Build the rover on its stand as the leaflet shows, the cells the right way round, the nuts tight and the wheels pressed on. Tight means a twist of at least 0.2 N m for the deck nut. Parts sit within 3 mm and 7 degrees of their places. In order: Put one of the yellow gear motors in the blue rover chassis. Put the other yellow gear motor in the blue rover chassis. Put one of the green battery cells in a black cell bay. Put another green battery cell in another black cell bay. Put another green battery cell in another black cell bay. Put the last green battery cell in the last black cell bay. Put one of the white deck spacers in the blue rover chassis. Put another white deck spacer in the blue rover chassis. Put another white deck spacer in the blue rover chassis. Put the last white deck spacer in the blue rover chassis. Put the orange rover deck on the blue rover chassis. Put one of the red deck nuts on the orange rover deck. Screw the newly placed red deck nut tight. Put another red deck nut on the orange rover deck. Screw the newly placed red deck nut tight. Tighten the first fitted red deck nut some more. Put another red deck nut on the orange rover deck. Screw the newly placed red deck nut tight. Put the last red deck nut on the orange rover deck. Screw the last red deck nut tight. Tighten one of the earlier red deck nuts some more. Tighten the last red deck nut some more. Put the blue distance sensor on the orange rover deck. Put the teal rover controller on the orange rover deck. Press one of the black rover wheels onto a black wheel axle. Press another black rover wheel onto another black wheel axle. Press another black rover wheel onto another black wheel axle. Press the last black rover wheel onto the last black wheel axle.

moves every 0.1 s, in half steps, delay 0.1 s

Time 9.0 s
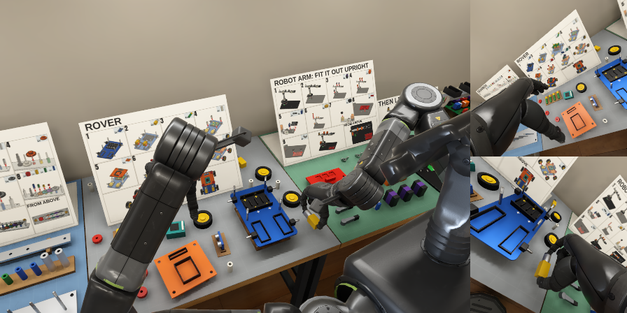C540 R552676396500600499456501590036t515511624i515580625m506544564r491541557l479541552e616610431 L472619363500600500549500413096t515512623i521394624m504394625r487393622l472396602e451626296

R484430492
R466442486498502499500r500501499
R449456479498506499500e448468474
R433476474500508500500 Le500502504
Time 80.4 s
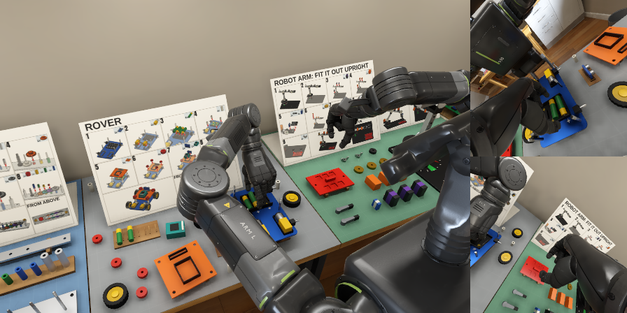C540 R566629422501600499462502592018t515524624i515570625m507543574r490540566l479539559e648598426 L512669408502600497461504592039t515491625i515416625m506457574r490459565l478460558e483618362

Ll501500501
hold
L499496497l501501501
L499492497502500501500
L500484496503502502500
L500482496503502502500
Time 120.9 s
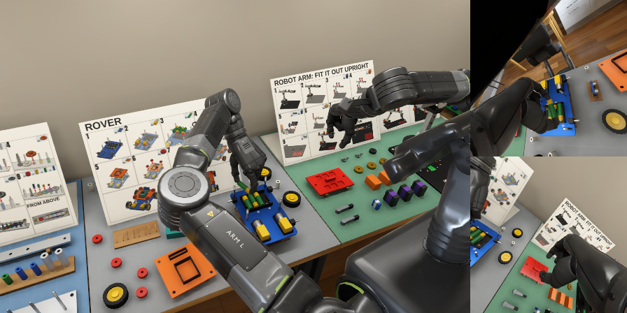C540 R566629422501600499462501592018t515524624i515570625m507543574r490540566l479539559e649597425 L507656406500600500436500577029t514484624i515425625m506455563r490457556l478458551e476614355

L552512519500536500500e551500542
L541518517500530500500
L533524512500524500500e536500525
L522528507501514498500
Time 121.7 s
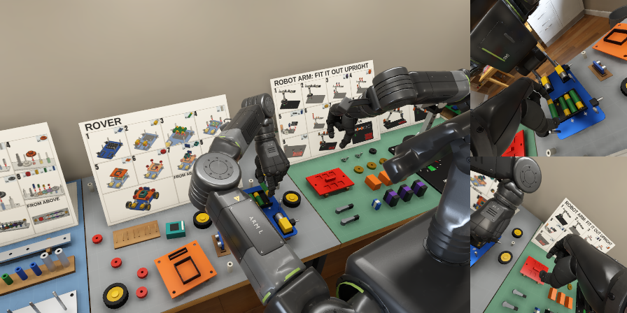C540 R566629422501600499462501592018t515524624i515570625m507543574r490540566l479539559e649597425 L521664412500600500462501592029t516484625i515425625m506455563r490457556l478458551e488616366

L500514496
hold
hold
hold
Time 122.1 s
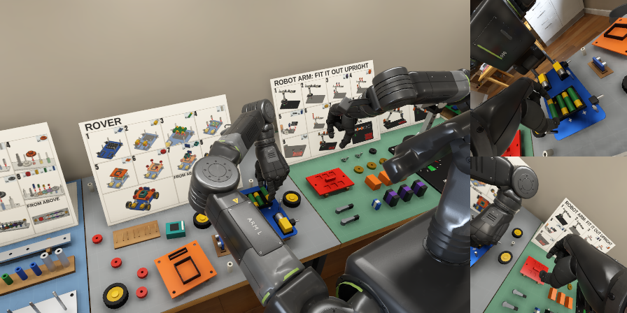C540 R566629422501600499462502592018t515524624i515570625m507543574r490540566l479539559e649597425 L521668411500600500461501592029t516484625i515425625m506455563r490457556l478458551e488618366

L499498497
hold
L498498496
L496498495
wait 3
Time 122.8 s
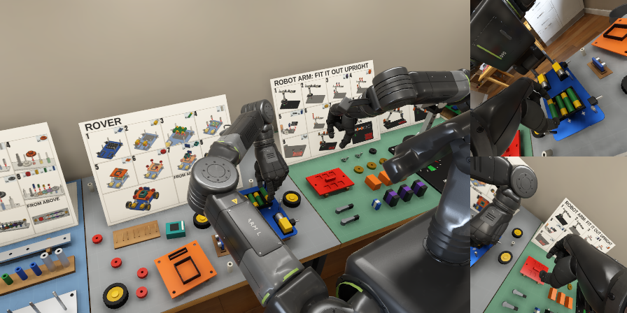C540 R566629422501600499462502592018t515524624i515570625m507543574r490540566l479539559e649597425 L521668411500600500461500592029t516484625i515425625m506455563r490457556l478458551e487618366

hold
L499498497500502500500
L498500496
L498502496500504500500
L498502496
L498500496
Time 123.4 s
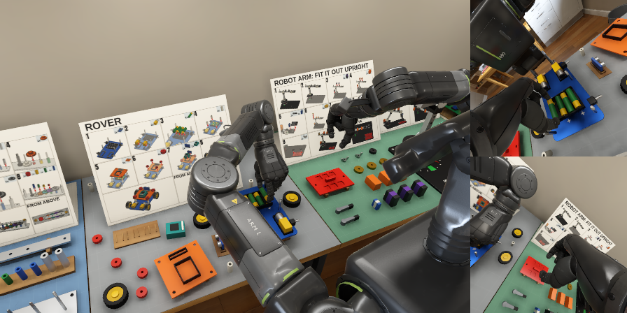C540 R566629422501600499462502592018t515524624i515570625m507543574r490540566l479539559e649597425 L520668411500600500463501593029t516484625i515425625m506455563r490457556l478458551e487618366

L498502496
Lt500489498i501509499
L499502497
hold
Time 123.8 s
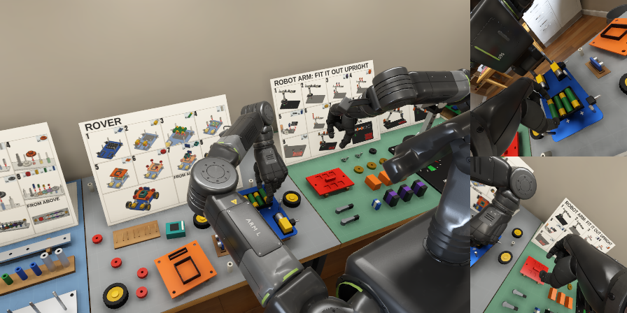C540 R566629422501600499462502592018t515524624i515570625m507543574r490540566l479539559e649597425 L520669411500600499463501593029t516484625i515425625m506455563r490457556l478458551e487618366

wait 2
Lt500493499i500508499
Lt500498500i500503500
Lt500501500i500499500
Lt500501500
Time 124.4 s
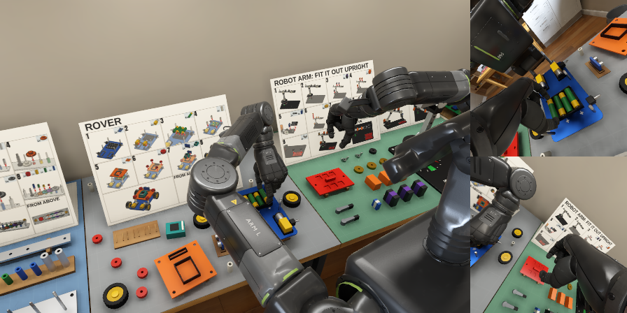C540 R566629422501600499462502592018t515524624i515570625m507543574r490540566l479539559e649597425 L520669411500600500463501593029t515484624i515424626m506455563r490457556l478458551e487618366

Lt500502500i500498500
Lt500502500i500498500
Lt500505500i500494500m500500502r500501501l500501501
Lt500505500i500494500m500501506r500501502l500500503
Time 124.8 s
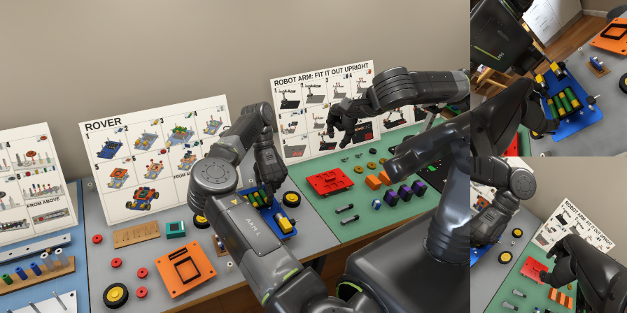C540 R566629422501600499462502592018t515524624i515570625m507543574r490540566l479539559e649597425 L520669411500600500463501593032t515485624i515422626m506455563r490457556l478458551e487618366

Lm500500506r500502506l500501504
Lm500500506r500501504l501502506
Lm500500506r500502506l501502503
Lr500501505l500501502
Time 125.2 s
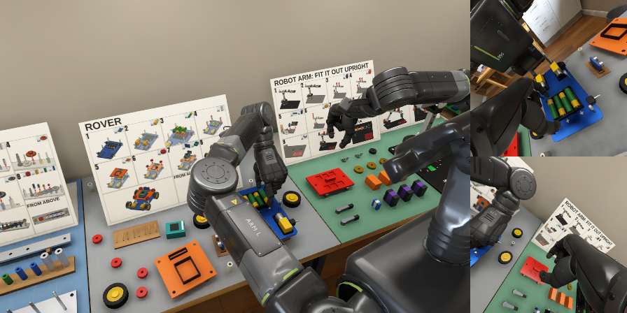C540 R566629422501600499462502592018t515524624i515570625m507543574r490540566l479539559e649597425 L520669411500600500463501593039t515490624i515416626m506456569r490458560l478459554e487618366

Ll500500502
hold
Lr500500501
hold
Ll501501501
L499494497500498500500
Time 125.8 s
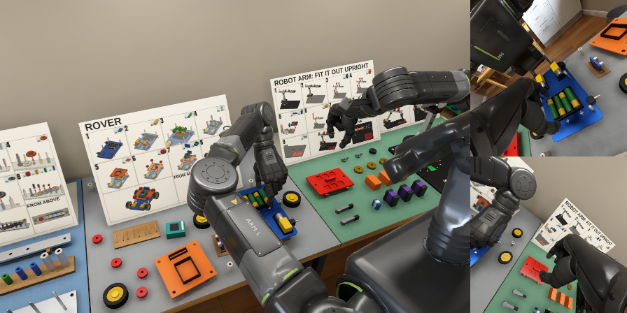C540 R566629422501600499462502592018t515524624i515570625m507543574r490540566l479539559e649597425 L520669411500600500463501593040t515491624i515416626m506456574r490460566l478460559e487618366

L502490497
L502486497500498500500
L503486495500498500500
L504488498
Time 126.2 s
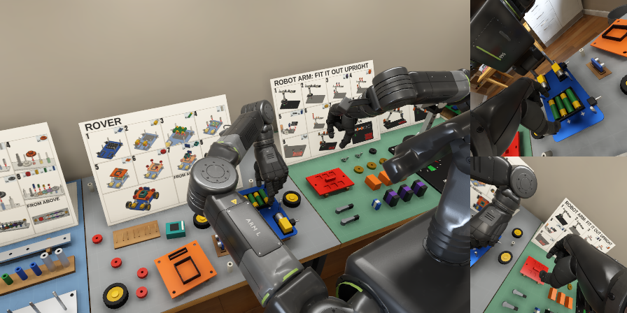C540 R566629422501600499462502592018t515524624i515570625m507543574r490540566l479539559e649597425 L520668411500600499462501593040t515491624i515416626m506456574r490460566l479461560e487618366

L501492498
L501494498
Le504492500
hold
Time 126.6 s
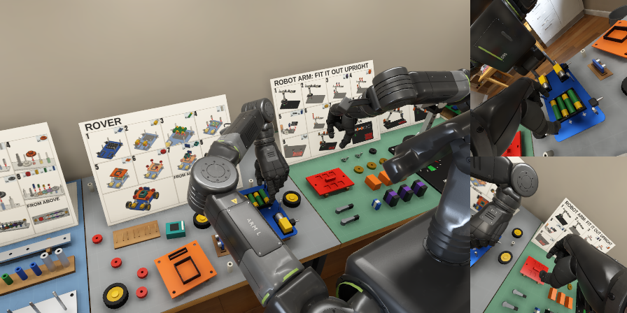C540 R566629422501600499462502592018t515524624i515570625m507543574r490540566l479539559e649597425 L521667411500600499462501592040t515491624i515416626m506456574r490460566l479461560e487617366

hold
Lt500497500i500502500
Lt500492500i500507500
L498498499t500488500i500511500
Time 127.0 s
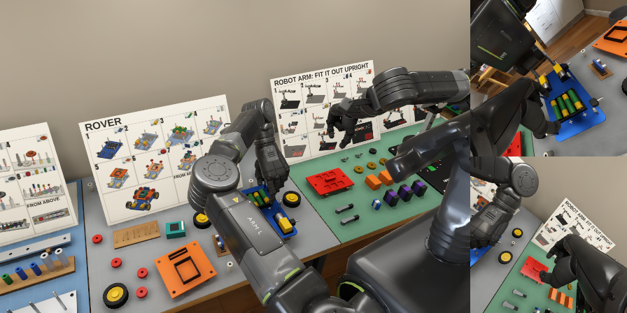C540 R566629422500600499462502592018t515524624i515570625m507543574r490540566l479539559e649596425 L521667411500600499462501592038t515490624i515417626m506456574r490460566l479461560e488616365

Lt500489500i500512500
Lt500490500i500513500
Lt500491500i501512500
Lt500491500i500507500
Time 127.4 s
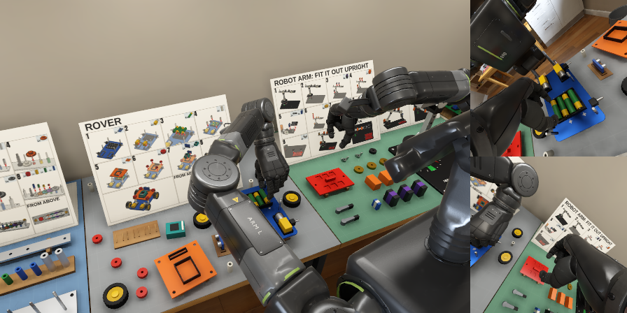C540 R566629422501600499462502592018t515524624i515570625m507543574r490540566l479539559e649596425 L521667411500600499462501592018t515477624i515432626m506456574r490460566l479461560e488616365

Lt500499500i500504499
Lt500495499i501508498m500500499r500500499l500500499
Lt500497500i500501500m500500501r500500501l500500501
Lt500496499i500504499m500501500r500500499l500500499
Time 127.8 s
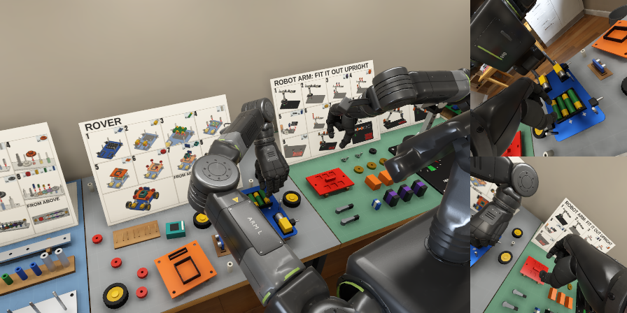C540 R566629422501600499462502592018t515524624i515570625m507543574r490540566l479539559e649596425 L521667411500600499462501592007t515471624i516441625m506456573r490460566l479461559e488616365

Lt499500500i499497501m500500501r500500501l500500501
Lt499500500
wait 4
L499500497
L500502496
L500506496
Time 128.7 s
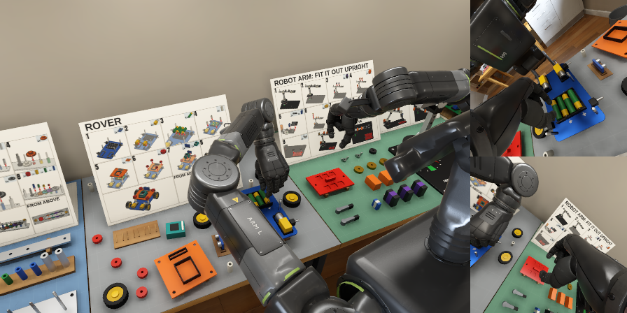C540 R566629422501600499462502592018t515524624i515570625m507543574r490540566l479539559e649596425 L521667411500600499462501592006t515469624i515438626m507456574r490460567l479461560e488616365

L499506497
L499506497
L501508498
L501510498
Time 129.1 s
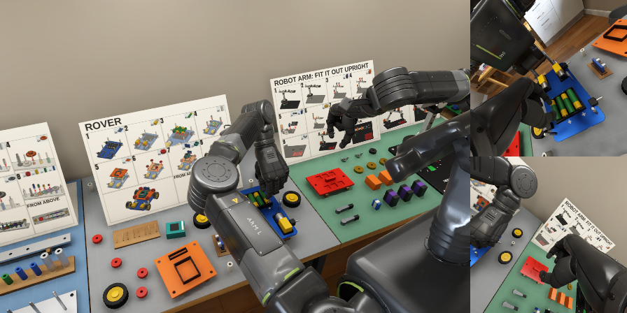C540 R566629422500600499462501592018t515524624i515570625m507543574r490540566l479539559e649596425 L521668411500600499462501592006t515469624i515438626m507456574r490460567l479461560e487617365

L500510500t501500501
L500512500
L500510500
L501508498t500501500
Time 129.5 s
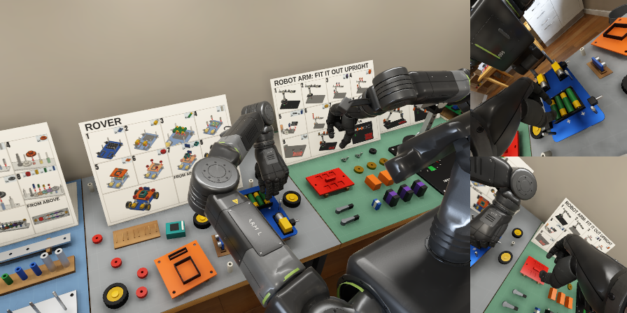C540 R566629422500600499462501592018t515524624i515570625m507543574r490540566l479539559e649596425 L521669411500600499462501592006t515468625i515438626m507456574r490460567l479461560e488618366

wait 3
L498502499t500503500i500497499
L498492499t500509500i500492499
L498478496t500510500i500491499
L498460492502498501500i500494500
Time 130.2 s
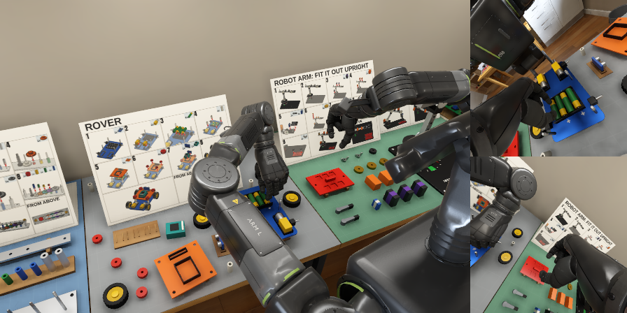C540 R566630422501600498462502592018t515524624i515570625m507543574r490540566l479539559e649597425 L521669411500600499462501592009t515470624i515436625m507456575r490460567l479461560e488618366

L494448484502488501500t500501500i500499501
L487444475500478500500e472468473
L477452466500468500500t500498500
L472464458500464500500
